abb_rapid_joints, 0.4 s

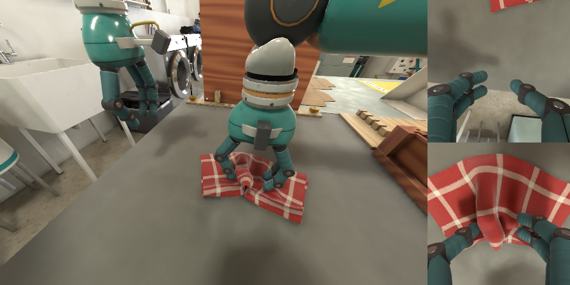R joints 71 35 -69 108 -111 92 2, 372 -44 25, -1 -1 -100, -13 -99 2, 50, tips 0 -34 145, 12 33 146, -12 33 146. L joints 99 62 -93 109 -85 71 -118, 436 173 111, 0 0 -100, -100 8 0, 31, tips 0 25 146, 12 -23 146, -12 -24 147. Torso joints 475. Base. Head 5 38. Camera 194 7 240, 79 7 -62, 9 -100 0
T_ROB_R: MoveAbsJ [71.2,35.0,-68.7,108.2,-111.1,92.4,2.1], vmax, fine, tool0;
T_ROB_R: g_MoveTo 49.5;
T_ROB_R: Set_thumb [0.0,-33.8,145.4];
T_ROB_R: Set_index [11.5,32.8,146.4];
T_ROB_R: Set_middle [-11.5,32.8,146.4];
T_ROB_L: MoveAbsJ [98.6,61.7,-92.8,109.4,-85.2,71.1,-117.8], vmax, fine, tool0;
T_ROB_L: g_MoveTo 30.9;
T_ROB_L: Set_thumb [0.0,24.5,145.8];
T_ROB_L: Set_index [11.5,-23.4,146.3];
T_ROB_L: Set_middle [-11.5,-23.5,146.5];
Set_torso [475.2];
Set_base [0.0,0.0,0.0];
Set_head [4.9,38.0];

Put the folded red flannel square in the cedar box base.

T_ROB_R: MoveAbsJ [70.9,35.0,-69.0,108.0,-111.5,92.0,1.8], vmax, fine, tool0;
T_ROB_R: g_MoveTo 44.0;
T_ROB_R: Set_thumb [0.0,-29.8,145.4];
T_ROB_R: Set_index [11.5,28.8,146.4];
T_ROB_R: Set_middle [-11.5,28.8,146.4];
T_ROB_L: g_MoveTo 30.7;
T_ROB_L: Set_thumb [0.0,24.4,145.9];
T_ROB_L: Set_index [11.5,-23.5,146.3];
T_ROB_L: Set_middle [-11.5,-23.4,146.4];
Set_base [0.0,-0.1,0.0];
